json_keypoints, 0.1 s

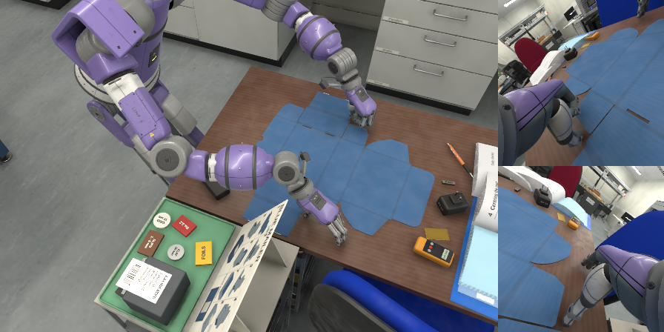R 677 -203 758, 10 -2 -99, 97 -21 10, 96, tips 15 -12 123, 21 105 124, 4 107 126, -13 107 121. L 652 189 752, 5 -2 -100, -93 38 -5, 3, tips -1 -21 120, 20 -36 72, 6 -43 75, -10 -41 66. Base. Camera 768 -765 1771, -29 52 -80, 90 44 -4
{"right": {"points": [665.2, -200.7, 877.6, 620.8, -191.2, 752.3, 733.7, -215.3, 764.2], "thumb": [15.4, -12.0, 123.1], "index": [20.8, 105.4, 124.3], "middle": [4.0, 106.5, 125.7], "ring": [-12.6, 107.1, 121.2]}, "left": {"points": [646.5, 191.2, 872.3, 641.7, 193.2, 751.8, 663.3, 184.5, 753.1], "thumb": [-1.2, -21.0, 119.9], "index": [19.7, -35.5, 71.7], "middle": [6.2, -43.3, 74.7], "ring": [-10.1, -40.6, 65.9]}, "base": [0.0, 0.0, 0.000]}

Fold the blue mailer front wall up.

{"right": {"points": [663.1, -198.4, 877.7, 618.8, -188.9, 752.3, 731.6, -213.0, 764.3], "thumb": [15.4, -12.1, 123.2], "index": [20.8, 105.5, 124.5], "middle": [4.0, 106.7, 125.7], "ring": [-12.6, 107.3, 121.1]}, "left": {"points": [643.8, 192.7, 870.7, 639.5, 194.3, 750.3, 660.3, 185.9, 751.5], "thumb": [-0.3, -22.0, 119.4], "index": [19.8, -35.5, 71.6], "middle": [6.2, -43.3, 74.8], "ring": [-10.1, -40.6, 65.8]}, "base": [0.1, 0.1, 0.000]}
